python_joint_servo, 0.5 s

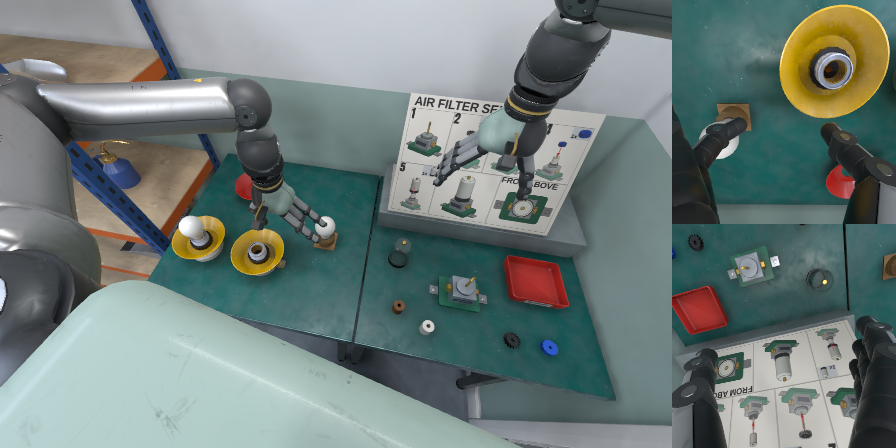R joints 117 19 -107 89 -83 25 68, 557 -89 1113, 0 0 -100, 0 100 0, 126, tips 0 -75 145, 23 74 147, 0 74 147, -23 74 147. L joints 86 61 -93 121 -85 -5 66, 427 297 937, 0 0 -100, -11 99 0, 71, tips 0 45 145, 23 -101 131, 0 -43 146, -23 -102 129. Torso joints 779. Base. Camera 122 28 1494, 53 21 -82, 37 -93 0
right.servo_j([2.039, 0.327, -1.872, 1.553, -1.440, 0.442, 1.188])
right.gripper.move(0.126)
right.move_thumb(0.000, -0.075, 0.145)
right.move_index(0.023, 0.074, 0.147)
right.move_middle(0.000, 0.074, 0.147)
right.move_ring(-0.023, 0.074, 0.147)
left.servo_j([1.495, 1.072, -1.629, 2.114, -1.483, -0.095, 1.147])
left.gripper.move(0.071)
left.move_thumb(0.000, 0.045, 0.145)
left.move_index(0.023, -0.101, 0.131)
left.move_middle(0.000, -0.043, 0.146)
left.move_ring(-0.023, -0.102, 0.129)
torso.move(0.779)
base.move(0.000, 0.000, 0.000)

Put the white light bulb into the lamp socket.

right.servo_j([2.039, 0.327, -1.871, 1.554, -1.440, 0.442, 1.189])
left.servo_j([1.509, 0.849, -1.636, 1.940, -1.482, -0.080, 1.544])
left.move_index(0.023, -0.103, 0.128)
left.move_middle(0.000, -0.044, 0.146)
left.move_ring(-0.023, -0.102, 0.130)
base.move(0.000, 0.000, -0.001)
